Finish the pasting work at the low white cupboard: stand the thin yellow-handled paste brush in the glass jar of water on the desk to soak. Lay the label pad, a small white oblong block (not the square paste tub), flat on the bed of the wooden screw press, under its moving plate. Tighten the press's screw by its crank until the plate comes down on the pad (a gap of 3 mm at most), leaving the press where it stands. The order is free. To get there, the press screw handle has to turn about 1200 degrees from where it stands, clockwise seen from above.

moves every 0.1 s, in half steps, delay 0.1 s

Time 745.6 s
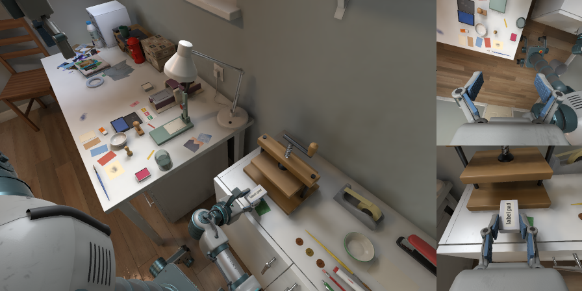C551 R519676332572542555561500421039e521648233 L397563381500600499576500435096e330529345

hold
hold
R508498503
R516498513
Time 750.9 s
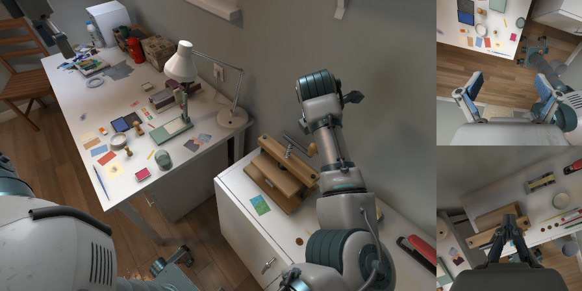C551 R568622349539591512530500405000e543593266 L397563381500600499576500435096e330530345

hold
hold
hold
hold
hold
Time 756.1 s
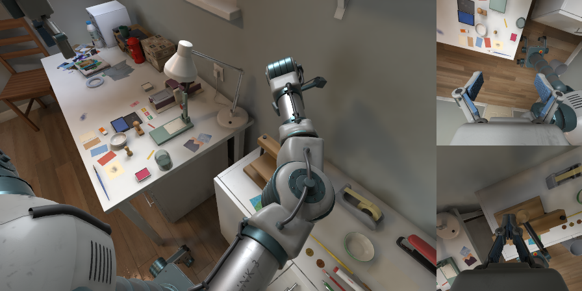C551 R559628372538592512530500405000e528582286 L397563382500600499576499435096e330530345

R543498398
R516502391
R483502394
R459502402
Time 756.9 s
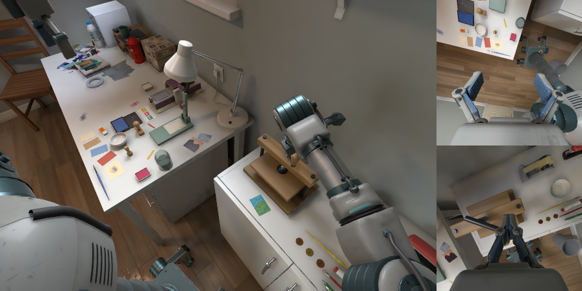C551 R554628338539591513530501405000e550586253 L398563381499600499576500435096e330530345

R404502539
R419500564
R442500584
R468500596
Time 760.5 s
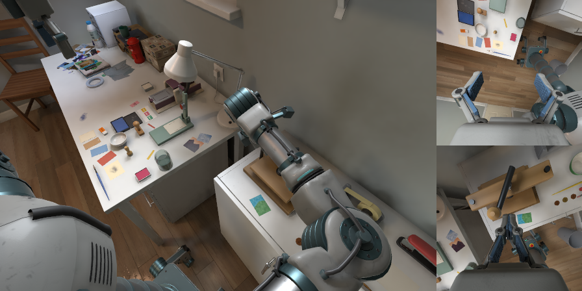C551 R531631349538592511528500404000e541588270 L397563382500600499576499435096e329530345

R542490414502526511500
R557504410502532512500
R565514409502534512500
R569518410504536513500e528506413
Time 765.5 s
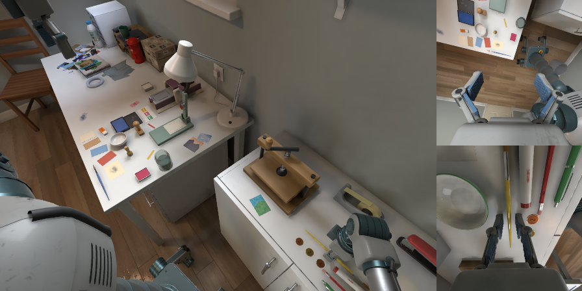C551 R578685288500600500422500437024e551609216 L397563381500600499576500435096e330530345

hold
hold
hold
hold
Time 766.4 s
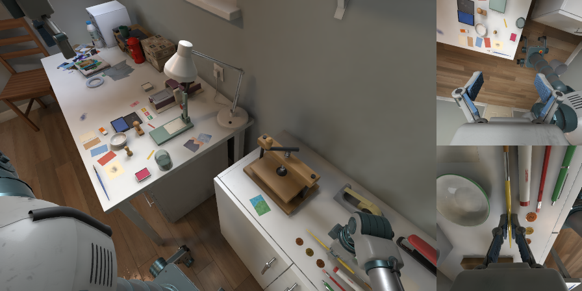C551 R578682288500600500422500437007e551607216 L397563381500600499576500435096e330530345

R498452498
R498466498
hold
hold
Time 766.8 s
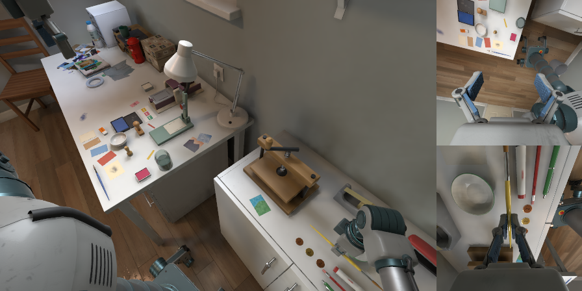C551 R578672288500600500422500437007e552604214 L397563381500600499576500435096e330530345

hold
hold
R490490496502500500500
R476480496504500503500
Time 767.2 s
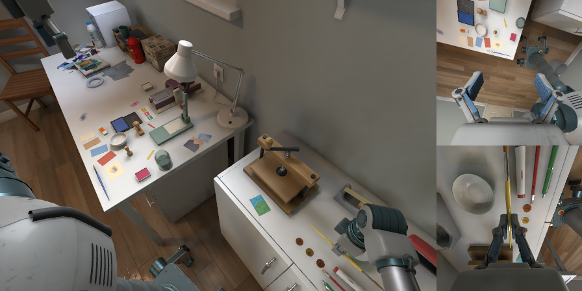C551 R578672288500600500422500437007e552604214 L397563381500600499576500435096e330530345

R457466493505500505500
R439454490509500508500
R425442488513500510500
R415436488512502512500
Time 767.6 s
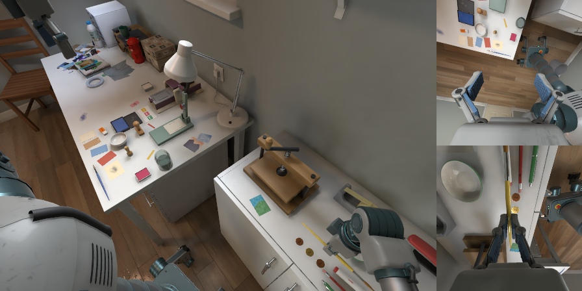C551 R568664287496600506422501438007e552601208 L397563381499600499576500435096e330530345

R410436493512502512500
R409440501514500512500
R404448515516500513500
R402456527516500515500e502494500
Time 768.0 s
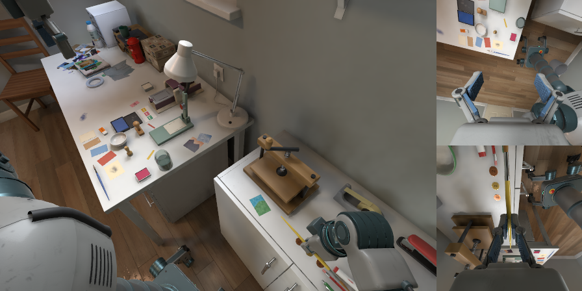C551 R549651287489598517421502439007e551597199 L397563381500600499576500435096e330530345

R404466543516500515500e507500521
R408476556518500515500e506514537
R410486564518502513500
R414494569516502513500
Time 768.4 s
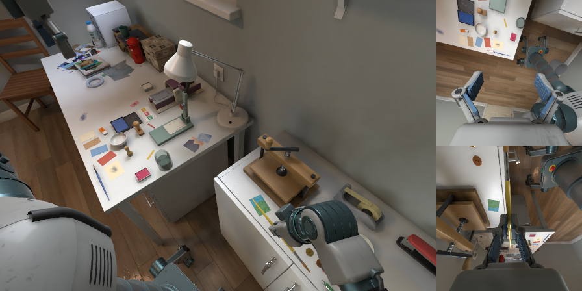C551 R529645297480594528421501439007e551598202 L397563381499600499576500435096e330530345

R415496573516500513500
R417496572516500513500
R419496572518502511500
R419496572518502511500
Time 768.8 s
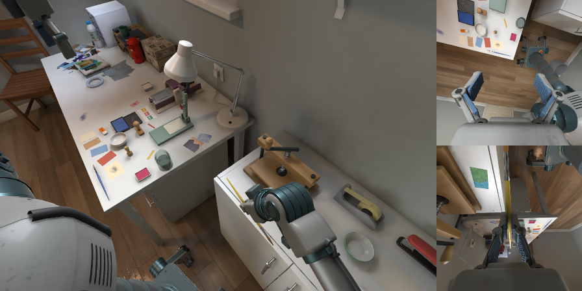C551 R511645314472588539420501440007e552605216 L397563381499600499576500435096e330530345

R417496572516502511500
R417498572516502513500
R419496574518502513500
R421496574518502511500e472534570
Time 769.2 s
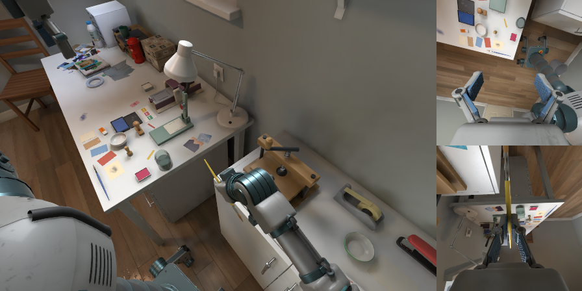C551 R493645330465580549419501441007e548614231 L397563381499600499576500435096e330530345

R419496572518502511500
R419496572516502511500
R420496570516502511500
R420496570518502511500
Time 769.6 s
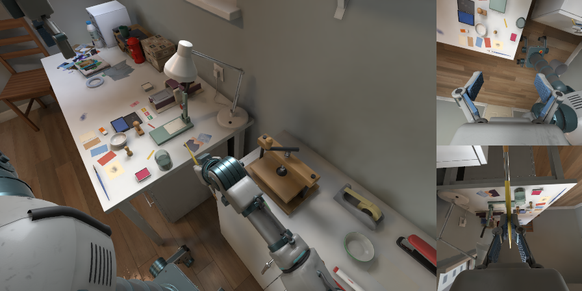C551 R475644346459571558419501442007e541621247 L397563381500600499576500435096e330530345

R420496570518502513500
R421496572516502513500
R421494572516502511500
R420496570518502511500
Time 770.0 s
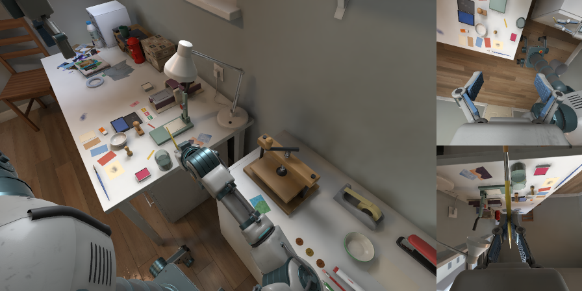C551 R458644362454560566418500442007e529629261 L397563381500600499576500435096e330530345

R422496570518502511500
R421496572516502511500
R422494570516502511500
R422496568516504511500
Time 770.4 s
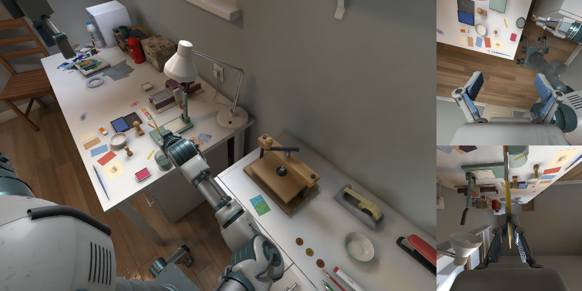C551 R440644379450548572418500443007e514634273 L397563381499600499576500435096e330529345

R429496561516504511500
R439496553515502508500
R458496536509502506500
R474496522506502503500
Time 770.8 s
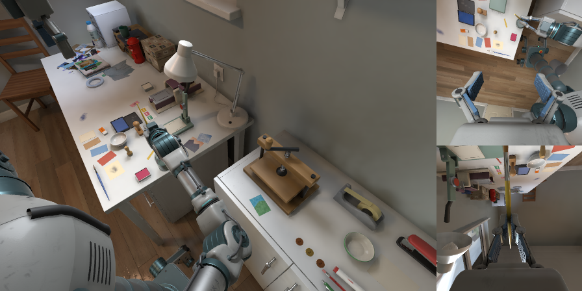C551 R425644392448536577417500444007e498636282 L397563381500600499576500435096e330529345

hold
R498496500502500500500
hold
hold
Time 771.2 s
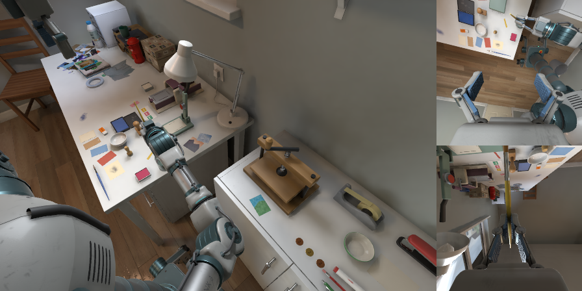C551 R423644394448534578417500445007e494636284 L397563381500600499576500435096e330529345

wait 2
R503498496
hold
R503496496
R501496496
hold
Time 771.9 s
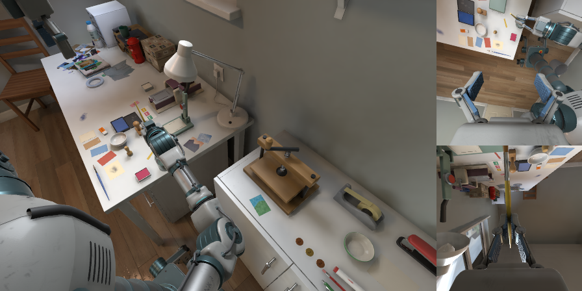C551 R424644394448534578417500445007e494636284 L397563381500600499576500435096e330529345

hold
R499504496
R499518496
R499536496
R499552494
R502560490
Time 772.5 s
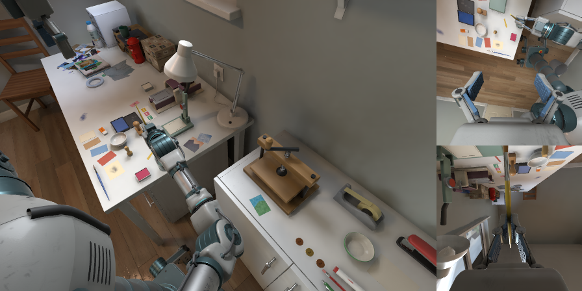C551 R423649394448534578417500444007e493637283 L397563381500600499576500435096e330529345

R504560488
R507558485
R509554483
R508544485
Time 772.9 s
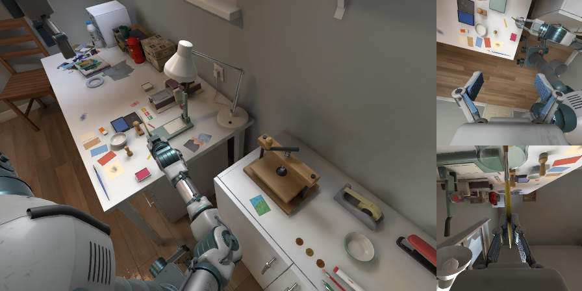C551 R424662392448534578417500445007e492641280 L397563381500600499576500435096e330529345

R506532489
R503520494
R501514496
hold
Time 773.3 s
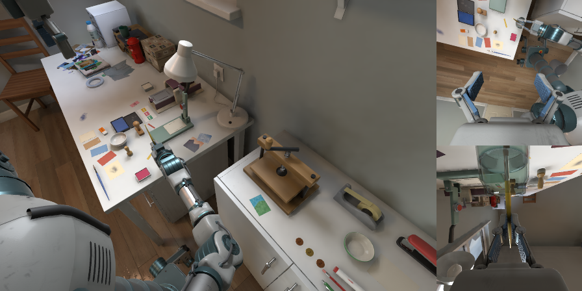C551 R425671390448534578417500445007e492642278 L397563381500600499576500435096e330529345

hold
hold
hold
R500496498500500500515
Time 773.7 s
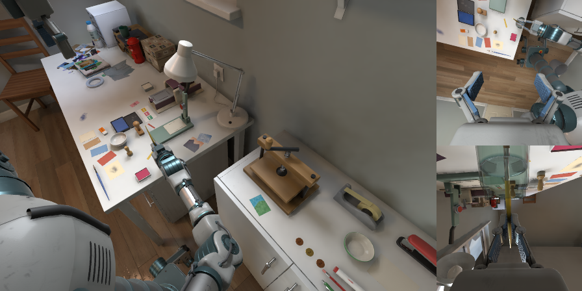C551 R425672390448534578417500445007e492642278 L397563381500600499576500435096e330529345

R500496498500500500511
hold
hold
hold
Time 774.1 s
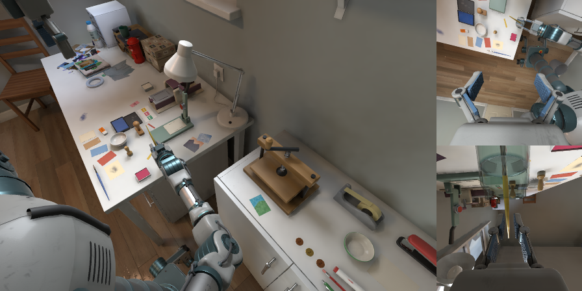C551 R425672390448534578417500445018e492642278 L397563381500600499576500435096e330529345

hold
R501496494500500500522
R506492487
R514484478
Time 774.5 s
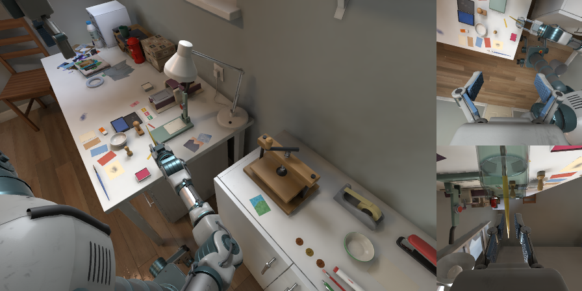C551 R426672390448535578417500445027e492642278 L397563381500600499576500435096e330529345

R525470459
R536458443502500500540
R541438438502500500540
R538424439500500502540
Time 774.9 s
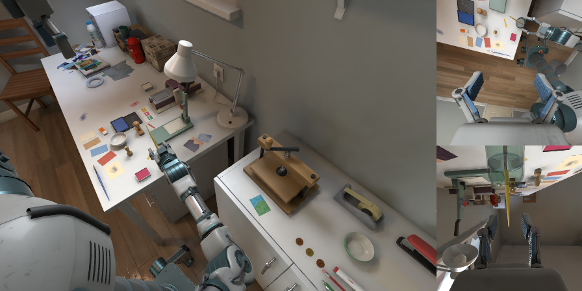C551 R432665381448534578417501445056e499646270 L397563381500600499576499435096e330529345

R533424447500498502532
R528432454
R520450467
R511468480
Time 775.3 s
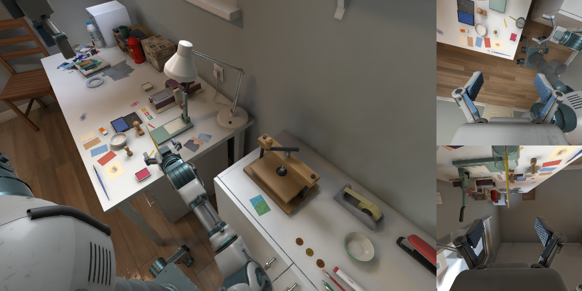C551 R439650370448534578417500444096e509646262 L397563381500600499576500435096e330529345

R504482490500500500500
hold
R499496496
hold
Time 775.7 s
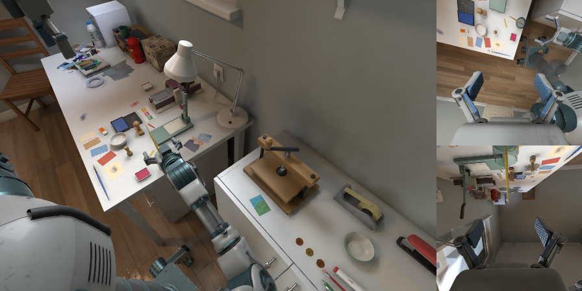C551 R440647369448534578417500445096e511646261 L397563381500600499576500435096e330529345

hold
hold
hold
hold
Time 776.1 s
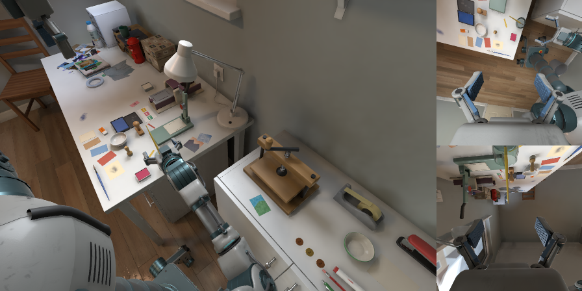C551 R440647369448534578417500444096e511646261 L397563381500600499576500435096e330529345

hold
hold
hold
hold
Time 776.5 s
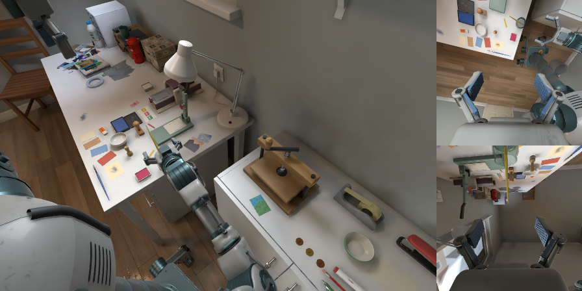C551 R440647369448534578417500444096e511646261 L397563381500600499576500435096e330529345

done
